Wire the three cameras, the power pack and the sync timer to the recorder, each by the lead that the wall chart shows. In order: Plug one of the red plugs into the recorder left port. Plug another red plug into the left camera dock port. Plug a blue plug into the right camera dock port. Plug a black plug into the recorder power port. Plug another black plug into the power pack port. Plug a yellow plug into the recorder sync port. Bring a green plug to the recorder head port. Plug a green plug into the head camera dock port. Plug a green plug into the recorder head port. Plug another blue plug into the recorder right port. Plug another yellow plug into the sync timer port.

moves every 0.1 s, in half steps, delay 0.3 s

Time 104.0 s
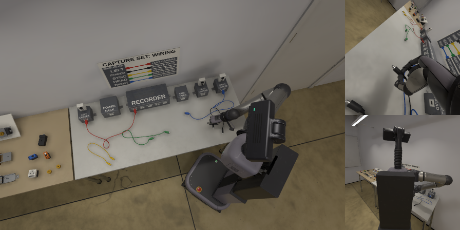C568 R571855376505600503400505509000t515530589i515548591m505538553r492536547e647770398

B544516497
B532511498
B517506499
hold
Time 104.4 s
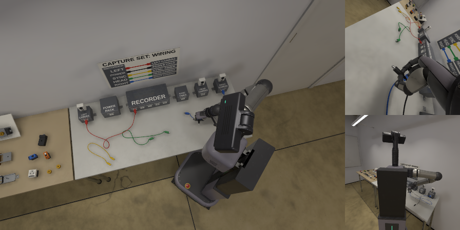C568 R548855383505600502401505510000t515530589i515548591m505538553r492536547e625770403

hold
hold
hold
hold
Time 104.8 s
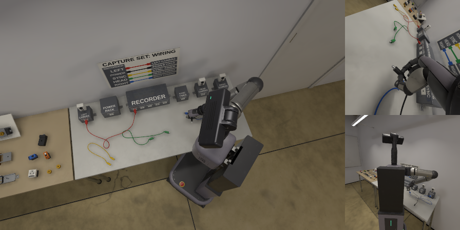C568 R542855385505600502401505510000t515530589i515548591m505538553r492536547e621770404

hold
hold
hold
R467488499498500490500
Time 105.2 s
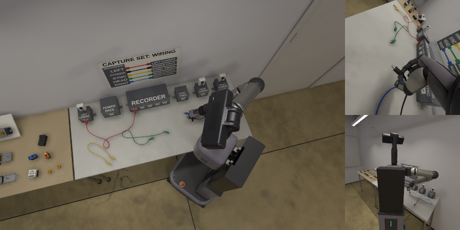C568 R542855385505600502401505510000t515530589i515548591m505538553r492536547e621770404

R434478500498500479500
R395476497498500462500
R377482493497500451500
R363488488496500444500
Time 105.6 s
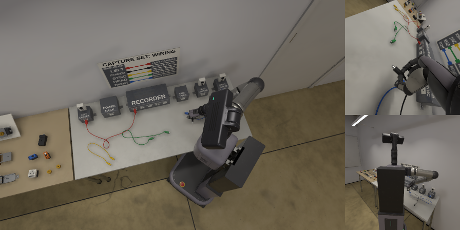C568 R539854385508600502401508510000t515530589i515548591m505538553r492536547e616771409

R357494485497502442500
R364498486495516448500
R377502490495534456500e320500483
R399506492492554468500
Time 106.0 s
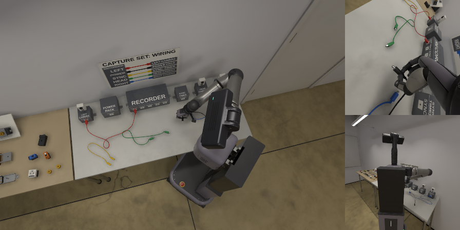C568 R518851384536593500407536510000t515530589i515548591m505538553r492536547e577771423

R419510498492568476500
R435510501493574482500
R445510503493576487500
R449508501493578490500
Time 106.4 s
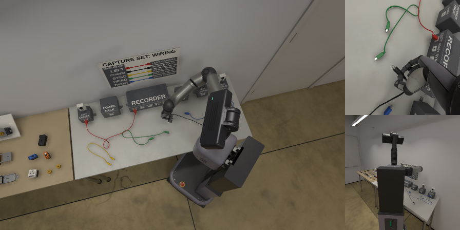C568 R496851382558580486424559527000t515530589i515548591m505538553r492536547e551771419

R453510500496578493500
R456508500496578496500
R459508500499578499500
R463508501500580500500e494514494
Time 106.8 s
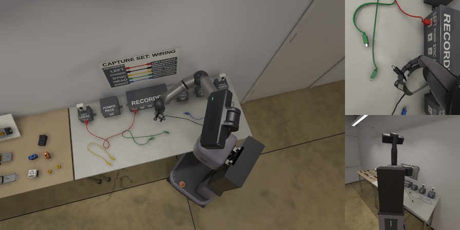C568 R484853383551574456449567554000t515530589i515548591m505538553r492536547e543774416

R466510498501580501500e494514494
R469510498501580501500e494514494
R470510496501578499500e488510492
R469508498501578499500e487514490
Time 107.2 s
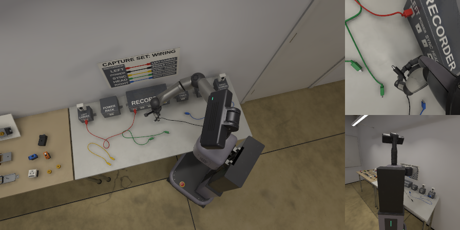C568 R476855384525573436481569570000t515530589i515548591m505538553r492536547e541777414

R469508498500578500500e487514490
R469510498500580500500
R470510499500580500500
R469512498500580500500
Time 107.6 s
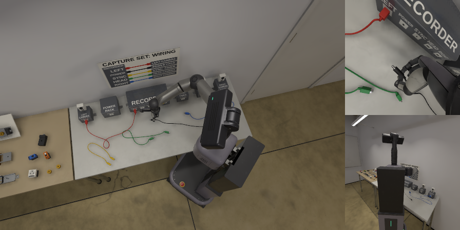C568 R470856386493573432516568571000t515530589i515548591m505538553r492536547e539779413

R470514496500580500500t504516491i504484488
R469514498500580500500
R467512499500578500500
R468512502500576500500
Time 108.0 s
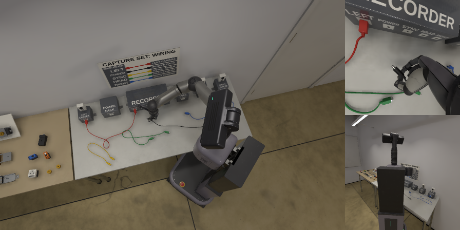C568 R464859387462573443548568555000t515530589i515548591m505538553r492536547e536781410

R470514502500572500500
R475514501500560500500
R479512502500544500500
R487508502500524500500
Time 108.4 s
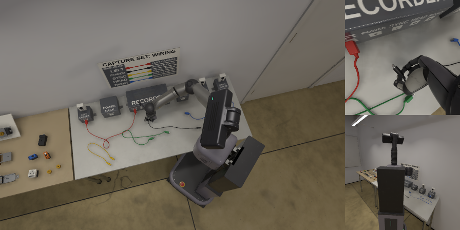C568 R459861389440573466568568527000t517530589i515548591m505538553r492536547e532783407

hold
hold
R501498499
hold
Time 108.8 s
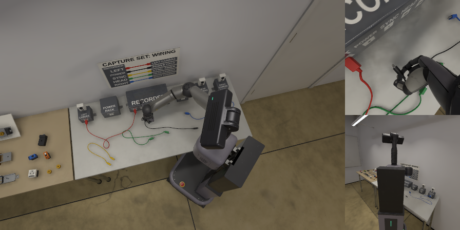C568 R456864390434573482573568509000t517530589i515548591m505538553r492536547e529785404

hold
hold
R501498499
R503498497
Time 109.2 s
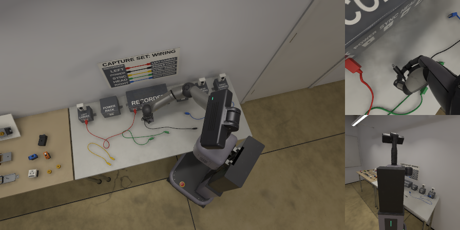C568 R457864390434573482573568509000t517530589i515548591m505538553r492536547e529785404

Rt501516491
hold
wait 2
R501498501
R497502514506498500500
